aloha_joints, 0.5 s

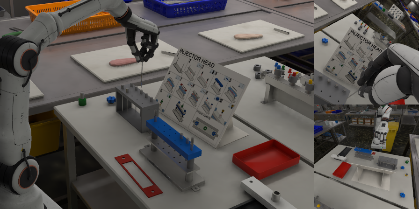R joints -13 3 81 -36 69 8, 662 101 1176, 7 -1 -100, 98 -17 7, 0, tips 21 55 177, 34 74 178, 9 78 178, -14 60 82, -31 59 74. Torso joints 401. Base. Camera -425 -1088 1811, 62 63 -46, 72 -69 4
[-0.230, 0.050, 1.409, -0.635, 1.205, 0.144, 0.00, 0.021, 0.055, 0.177, 0.034, 0.074, 0.178, 0.009, 0.078, 0.178, -0.014, 0.060, 0.082, -0.031, 0.059, 0.074, 0.401, 0.000, 0.000, 0.000]

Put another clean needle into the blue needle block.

[0.007, -0.076, 1.527, -0.454, 1.157, -0.106, 0.00, 0.022, 0.063, 0.175, 0.033, 0.070, 0.177, 0.009, 0.074, 0.176, -0.015, 0.059, 0.082, -0.030, 0.058, 0.075, 0.401, 0.000, 0.000, 0.000]
